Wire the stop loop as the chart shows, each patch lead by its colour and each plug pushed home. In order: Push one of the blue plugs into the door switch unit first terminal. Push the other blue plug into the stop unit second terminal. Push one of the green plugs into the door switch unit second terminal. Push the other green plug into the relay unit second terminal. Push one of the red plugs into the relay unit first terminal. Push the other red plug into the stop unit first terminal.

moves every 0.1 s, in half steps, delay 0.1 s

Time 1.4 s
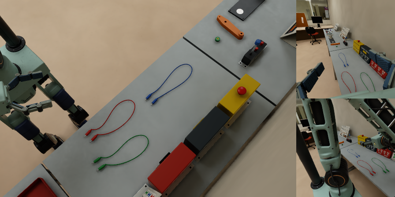C566 R412689342587528540546475415138e337612380

hold
B500501500
B501504500
B502508500
B502513500
B502517500
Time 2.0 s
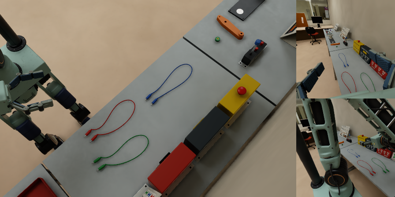C566 R413689343587528540546475415138e338612381

B503521500
B504524500
B505527500
B505530500
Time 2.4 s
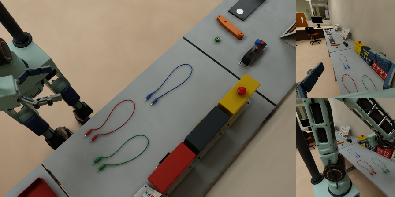C566 R420689348587528540546475415138e345612386

B506532500
B506534500
B506536501
B506537501
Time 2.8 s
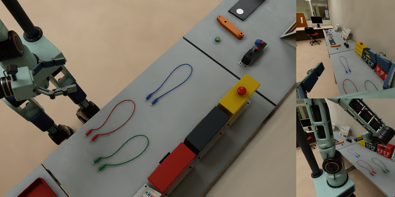C566 R431689357587528540546475415138e356612394

B506538500
B507538500
B507537500
B506537500
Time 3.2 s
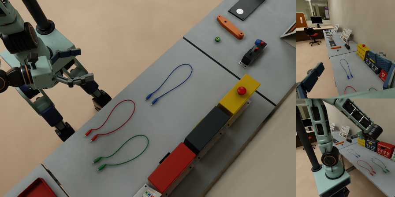C566 R444689367587528540547475415138e370612405

B506536500
B506535500
B506532500
B505530500
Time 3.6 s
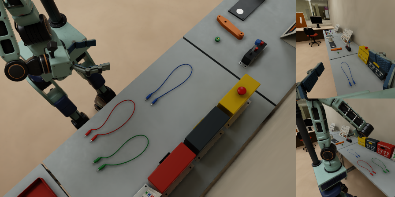C566 R457689377587528540547475415138e382612414

B504527500
B504524500
B504521500
B503517500
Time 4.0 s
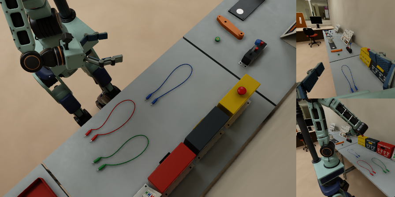C566 R467689384587528540547475415138e392612422

B502513500
B501509501
hold
hold
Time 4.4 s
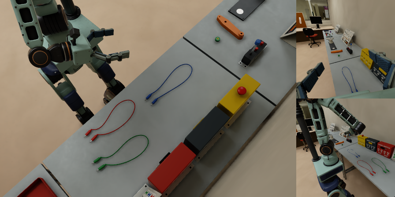C566 R472689388587528540547475415138e397612426

hold
hold
hold
R499506507499494503460
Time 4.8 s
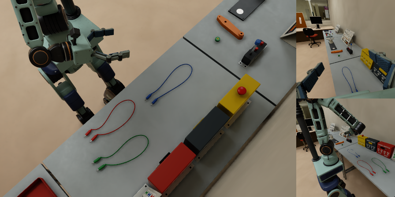C566 R472689388587528540547475415138e397612426

R499516514496486505460
R499528526493474508460
R494540538491462512460
R490550543489452513460
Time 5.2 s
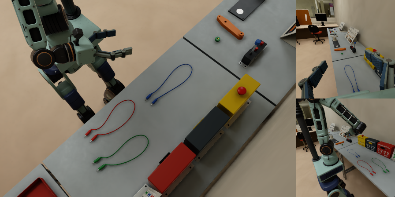C566 R472692392582532548556474421115e398612422

R484556546487444514460
R478556542485440515460
R474554535485440513462
R470554528486440512500
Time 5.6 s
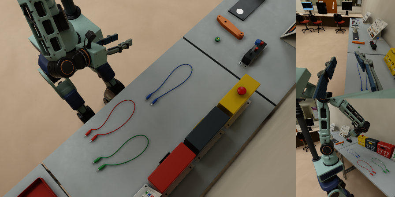C566 R468704401553545572585476453057e405614411

R470554519487440510500
R469552510489438509500
R470550503488436507500
R471550493488436507500
